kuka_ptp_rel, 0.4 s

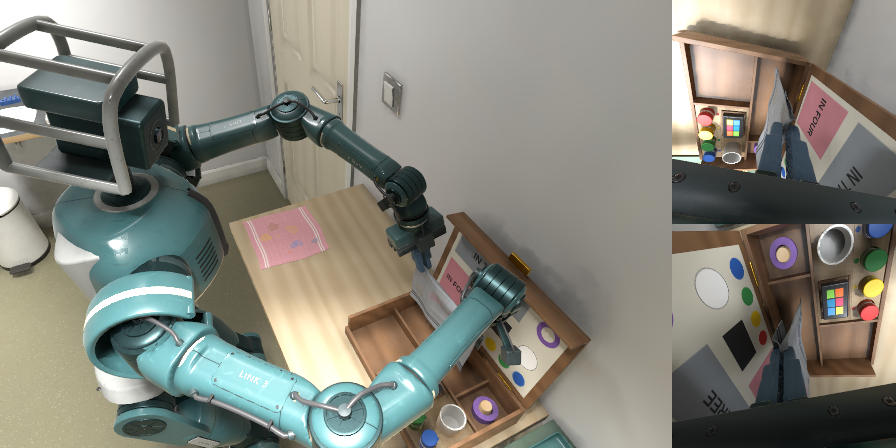R joints 95 45 -91 73 -80 78 -73, 594 -260 224, 18 24 -95, -96 -16 -22, 2. L joints 105 -2 -106 63 -77 67 -19, 563 -88 228, 25 -17 -95, 96 16 22, 7. Torso joints 407. Base. Camera 212 -627 944, 20 69 -70, 96 -27 0

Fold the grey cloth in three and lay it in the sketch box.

R: PTP_REL {A1 -1.13, A2 0.19, A3 -0.21, A4 0.43, A5 -0.47, A6 -1.19, A7 0.05}
R: GRIP(3.0)
L: PTP_REL {A1 -1.10, A2 0.05, A3 -0.66, A4 0.23, A5 -0.75, A6 -1.10, A7 0.27}
L: GRIP(5.4)
